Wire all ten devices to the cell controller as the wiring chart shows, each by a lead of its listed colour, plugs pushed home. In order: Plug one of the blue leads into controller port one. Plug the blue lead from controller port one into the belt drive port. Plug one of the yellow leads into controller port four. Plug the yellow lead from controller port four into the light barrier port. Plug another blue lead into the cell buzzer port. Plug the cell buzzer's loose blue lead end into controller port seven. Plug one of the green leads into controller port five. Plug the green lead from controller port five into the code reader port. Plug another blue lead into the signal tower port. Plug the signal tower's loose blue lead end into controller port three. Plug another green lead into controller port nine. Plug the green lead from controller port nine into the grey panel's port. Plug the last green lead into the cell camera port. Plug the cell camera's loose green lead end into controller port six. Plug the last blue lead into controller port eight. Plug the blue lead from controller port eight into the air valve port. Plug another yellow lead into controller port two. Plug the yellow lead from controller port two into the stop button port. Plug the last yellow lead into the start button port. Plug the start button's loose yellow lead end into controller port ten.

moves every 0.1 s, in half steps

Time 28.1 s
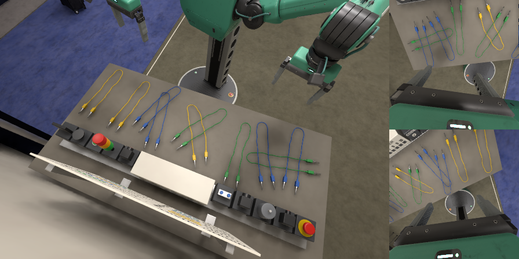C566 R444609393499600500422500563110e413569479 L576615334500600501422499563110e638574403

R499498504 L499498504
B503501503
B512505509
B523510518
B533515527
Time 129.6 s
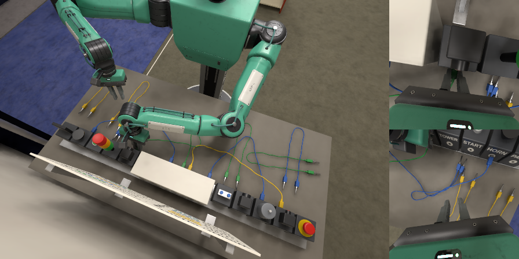C566 R416668363502597474400500492021e362621453 L436694313490596474407501537016e534655325

L502498501500500500507
hold
R500502494500504500500 L503492503
R498508480498512499500 L504482501498500501500
R490518459500528500500 L504466501
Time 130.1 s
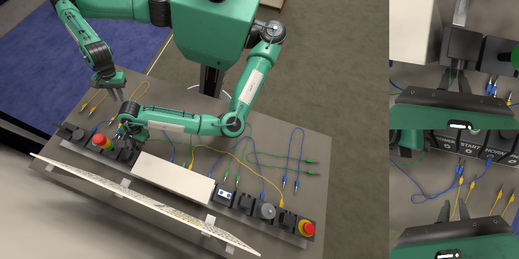C566 R415670359501596473400500499021e362621451 L436691313490596473407501537021e534654325

R478530435500544500500 L506448508
R471540416499554502500 L520442508499502502500
R469544411499560502500e517504411 L542444507499504502500
R475546423500554500500 L578454499500506500500
R484544445500540500500 L609466492501510498500e595498464
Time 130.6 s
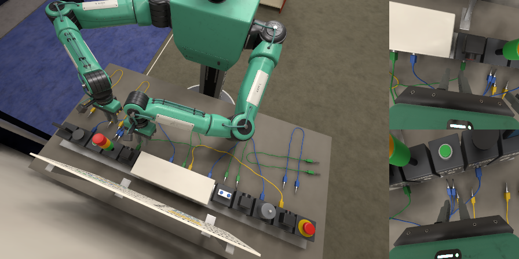C566 R407682338489597477411501545021e365623432 L448678314488596473408500540021e542650320

R490536470499522502500 L631476488501512498500e624480458
R497522489499508502500 L640482487502514499500e641474464
R501512498 L641484485502514499500e643490477
L632486486502512499500e628500491
L602490489501510498500
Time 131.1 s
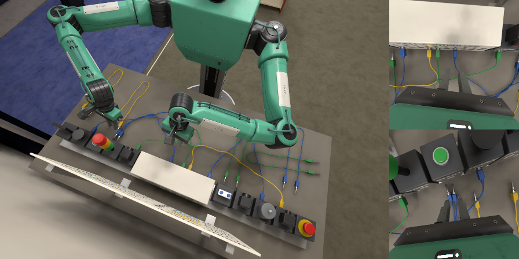C566 R406686336487597478414500551021e366625427 L483673309485596475414500551021e577647312

L569492494501506498500
L536496499502504499500
R499498502 L515498498
hold
hold
R500500500500500500507
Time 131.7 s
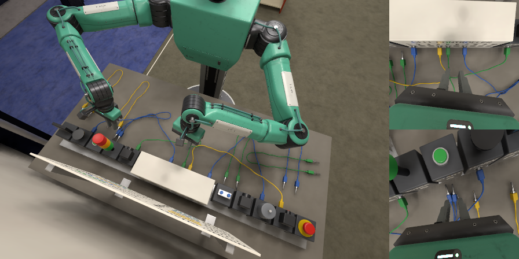C566 R406686336487597478414500551021e366625427 L490673308485596477415500553021e587647313

R490512484500502500500 L501498502
R479528466
R465544445
R457552436
R469548453
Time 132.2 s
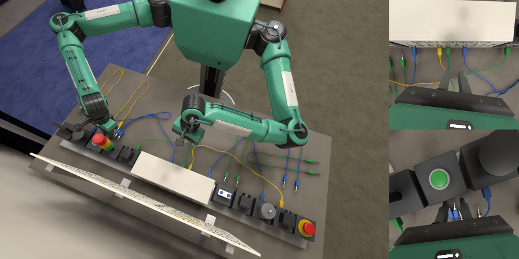C566 R399695325487597479414500552027e368629421 L490673308485596477415500553021e587647313

R484538476498502501500
R484548478 L497504495500500500500
R484552483
R490550493
R496544501e501504498
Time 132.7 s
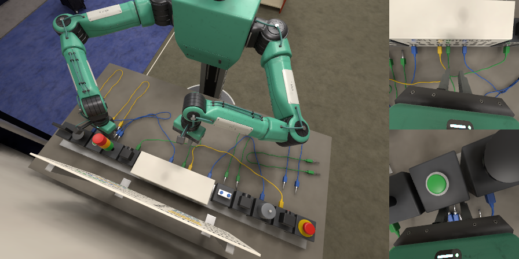C566 R399698325489597477414502551027e369631421 L490673309485596476415500553021e587647313

R503532511e500502500
R511510520
R519502519
R522492511
R522494503
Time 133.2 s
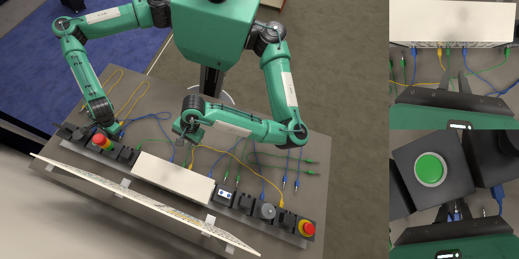C566 R401703327487597478415500552028e368632421 L490673308485596476415500553021e587647313

R517498499
R507498504
R499498516
R498496527
R503498530
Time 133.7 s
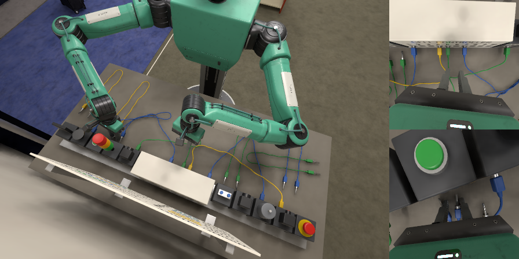C566 R403703330486597478415500552028e368632423 L490673309485596476415500553021e587647313

R510498528
R517498526
R516498517
R508500507
R506500502
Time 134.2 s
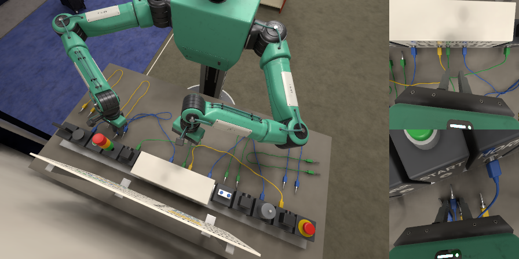C566 R406702335486597478415500552027e367632426 L490673309485596476415500553021e587647313

hold
hold
hold
hold
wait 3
R502498501500500500472
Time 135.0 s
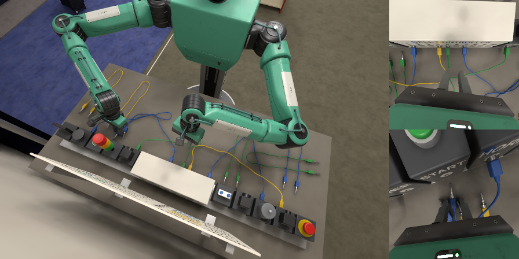C566 R406703335487597478415500552028e367632426 L490673309485596476415500553021e587647313

hold
hold
hold
hold
hold
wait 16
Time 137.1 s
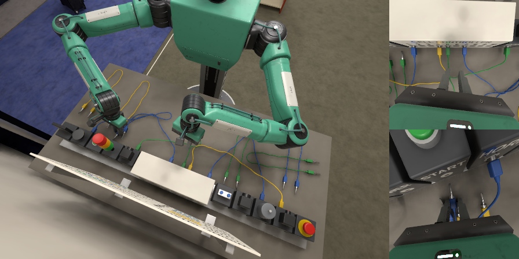C566 R406703335487597478415500552019e367632426 L490673309485596476415500553021e587647313

hold
hold
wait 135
R501498502500500500510
R501498502500500500505
hold
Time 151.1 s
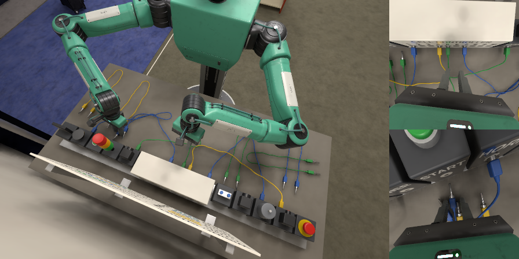C566 R406703335487597478415500552028e367632426 L490673309485596476415500553021e587647313

R499498496
R497498489499498502500
R496498486
R496498486
R497498491
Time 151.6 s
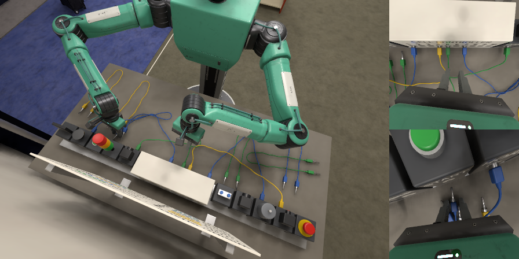C566 R405703332486597478414500552024e367632424 L490673309485596476415500553021e587647313

Re502492492
hold
hold
hold
R501498502500500500492
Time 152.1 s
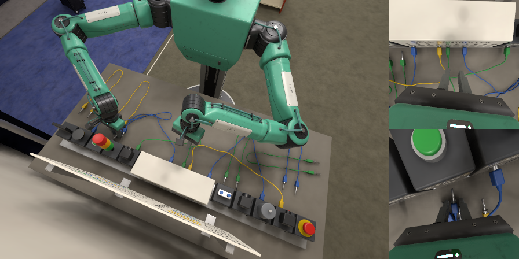C566 R404703332486596478414500552024e367631423 L490673309485596476415500553021e587647313

hold
hold
R503498503
R506498506
R509498511
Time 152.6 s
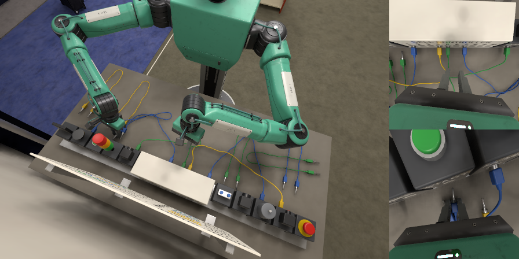C566 R405703332486597478414500552016e367631424 L490673309485596476415500553021e587647313

R510498514
R509498513
R507498511
hold
hold
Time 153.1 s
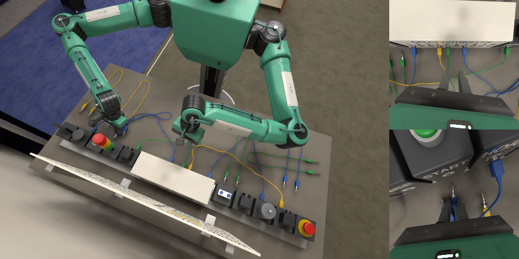C566 R406703335486596478414500552016e367631425 L490673309485596476415500553021e587647313

R501498502501502498483
hold
R502498501500500500500
R502498501
hold
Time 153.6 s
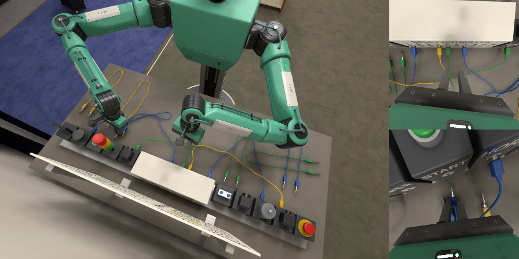C566 R406703335487597478415500552014e367631425 L490673309485596476415500553021e587647313

hold
R502486501
R502472501
R501448502
R503428503
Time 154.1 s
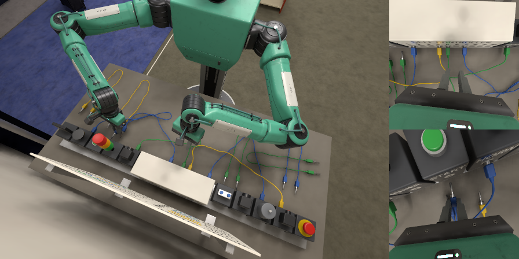C566 R406695335487597478415500552014e367629426 L490673309485596476415500553021e587647313

R510418501500496500500
R525426501500492500500e502470494
R549448505500488500500e508474480
R568474504500482500500
R568502498500482500500
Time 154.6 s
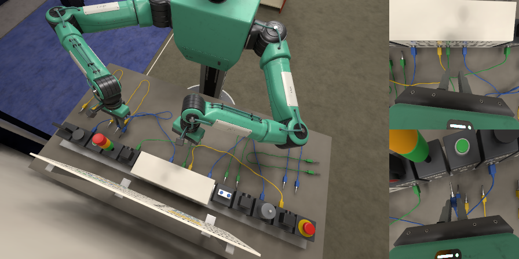C566 R418682335489597476409500542014e368623423 L490673309485596476415500553021e587647313

R554522487500484500500
R529538480500490500500
R506542475
R496534478
R496520486
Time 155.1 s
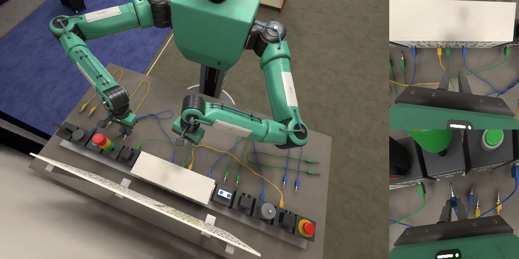C566 R422691329491597476407500537013e370627416 L490673308485596476415500553021e587647313

R499508496
hold
hold
hold
hold
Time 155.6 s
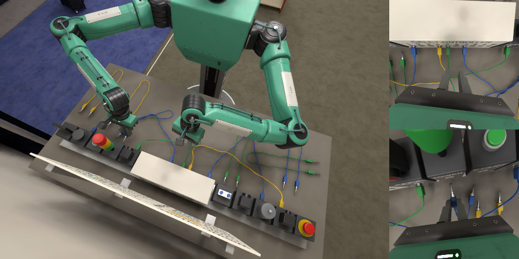C566 R422692329491597476407500537013e371628415 L490673309485596476415500553021e587647313

hold
R499498498
R498500493
R497500491
R497500489
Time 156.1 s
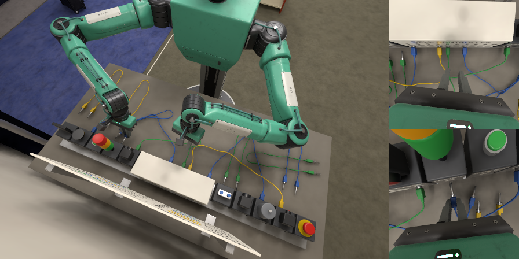C566 R421692327491597476407500537013e371628415 L490673309485596476415500553021e587647313

R496498486e505494489
R496498486
R497496491
hold
hold
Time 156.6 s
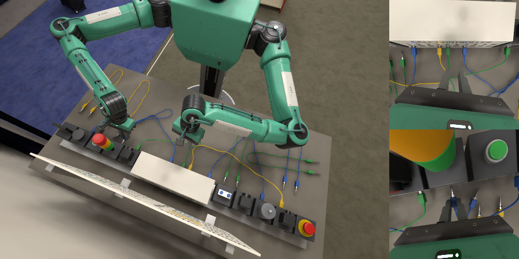C566 R420692325491597476407500537013e372627413 L490673308485596476415500553021e587647313

hold
R499498496
R496498486502498501500
R493498481
R492500479
R494500479498500501500
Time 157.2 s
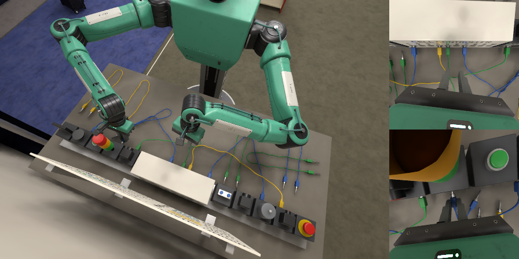C566 R419692322491597477407500536014e373627411 L490673309485596476415500553021e587647313

R492500477
R491500474
R492500479
R495500484
hold
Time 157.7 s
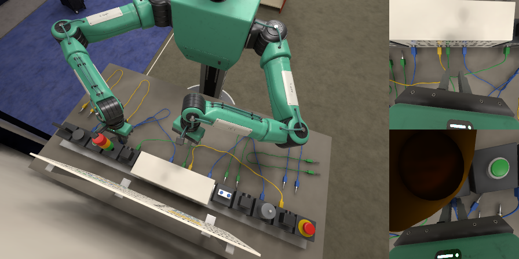C566 R418692320491597478407499536014e374628409 L490673309485596476415500553021e587647313

R495500488
R497500495
R499500496
hold
hold
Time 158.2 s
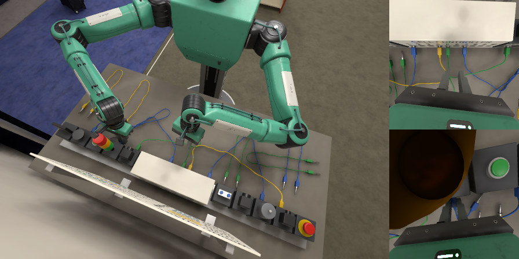C566 R418692320491597477407499536014e374628410 L490673309485596476415500553021e587647313

R502498501500500500500
hold
hold
hold
R501498502
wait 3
R501498502500500500510
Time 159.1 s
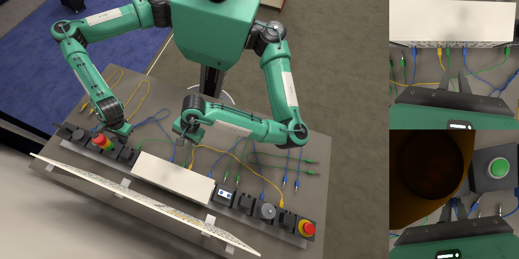C566 R418692320491597477407500536014e373628410 L490673308485596476415500553021e587647313

R501498502500500500507
hold
hold
R502496501 L504498499
R501490498 L519496500500502500500
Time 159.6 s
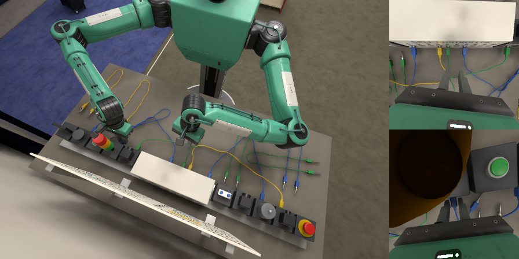C566 R418692320491597477407500536021e373628410 L490673308485596476415500553021e587647313

R501480498498500501500 L540494500500504500500
R503464503 L575492496500506500500
R505452510498502499500 L606488495500510500500
R501450517500510500500 L628486493500512500500
R493458523499520502500 L634486493500512500500
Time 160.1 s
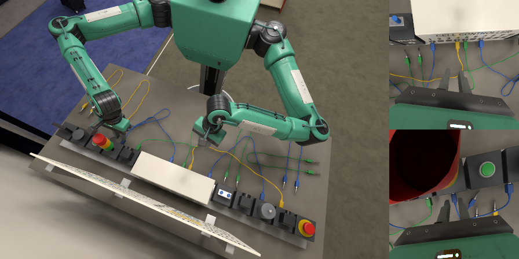C566 R418683321490597476408500539021e373624412 L512671307483596477419500559021e610647318

R480472530500540500500 L636486492501514498500
R470490535500558500500e492490512 L634486493501514498500e632476568
R463504539500570500500e493494510 L626486493502512499500e618470572
R462510541502570501500e495504511 L612486495502510499500
R471520533502554501500e495508509 L578490497501508498500
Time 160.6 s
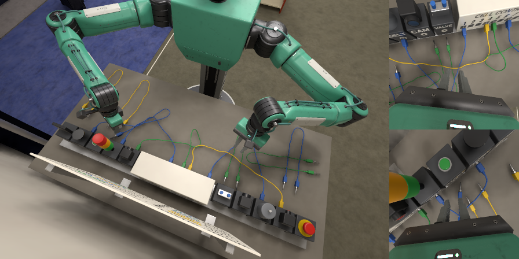C566 R410681330479597485440500580021e370623416 L546667304481596480427500568021e644640336

R479528521499538502500 L547494498
R488526511499520502500 L520498498
R496518507500506500500
R499508504 L499498502
R499502502500500500500
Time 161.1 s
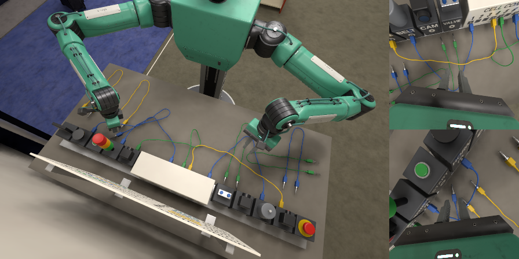C566 R407686333477597488455500590021e370625417 L553667303481596481428500569021e649639341

hold
R501498502
hold
hold
R499498502
L499498504
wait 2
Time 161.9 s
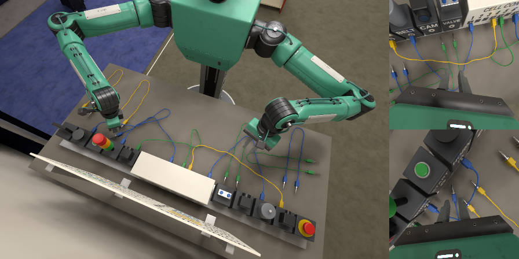C566 R407686333476597489456500590021e370625417 L552667304481596481428500569021e649639341

hold
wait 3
R499510502500500500507 L499498502
R498524501
R498542499501498498500
R501554498501496498500
